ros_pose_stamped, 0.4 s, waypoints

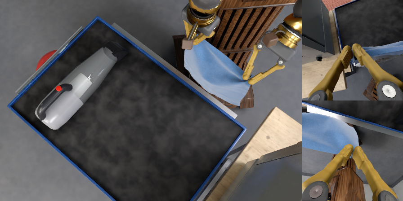R 339 -307 251, -3 1 -100, -71 -71 2, 2. L 473 -177 256, 51 -57 -65, -75 -66 0, 2. Camera 740 -462 1015, -29 2 -96, 9 100 0
right_pose: {position: {x: 0.3388, y: -0.3067, z: 0.2508}, orientation: {x: 0.924, y: -0.382, z: -0.015, w: 0.003}}
right_gripper: {position: 0.0021}
left_pose: {position: {x: 0.4728, y: -0.1768, z: 0.2561}, orientation: {x: 0.828, y: -0.374, z: 0.382, w: 0.170}}
left_gripper: {position: 0.0019}

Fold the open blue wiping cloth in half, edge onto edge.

right_pose: {position: {x: 0.3475, y: -0.3140, z: 0.2276}, orientation: {x: 0.924, y: -0.382, z: 0.012, w: 0.004}}
right_gripper: {position: 0.0054}
left_pose: {position: {x: 0.4790, y: -0.1822, z: 0.2249}, orientation: {x: 0.821, y: -0.370, z: 0.397, w: 0.178}}
left_gripper: {position: 0.0051}
